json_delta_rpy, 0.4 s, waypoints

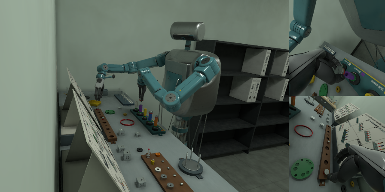R 573 -211 111, -1 1 -100, 49 87 0, 46, tips 15 16 125, 24 78 126, 6 77 125. L 303 -86 139, 0 0 -100, 26 97 0, 22, tips 15 -27 124, 24 -64 126, 6 -64 125. Base. Camera 837 1117 514, -40 -88 -26, -91 39 10

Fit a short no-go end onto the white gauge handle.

{"right": {"position": {"x": 10.7, "y": 1.1, "z": -30.0}, "rotation": {"roll": -0.3, "pitch": -0.7, "yaw": -0.6}, "thumb": {"thumb_x": 0.1, "thumb_y": -0.3, "thumb_z": 0.0}, "index": {"index_x": 0.0, "index_y": 0.1, "index_z": 0.0}, "middle": {"middle_x": -0.1, "middle_y": -0.6, "middle_z": 0.6}}, "left": {"position": {"x": 0.0, "y": 0.1, "z": 0.3}, "grip": 0.08, "thumb": {"thumb_x": 2.8, "thumb_y": -17.9, "thumb_z": -5.1}, "index": {"index_x": -1.8, "index_y": 10.9, "index_z": -3.2}, "middle": {"middle_x": -0.2, "middle_y": 6.7, "middle_z": -2.4}}}
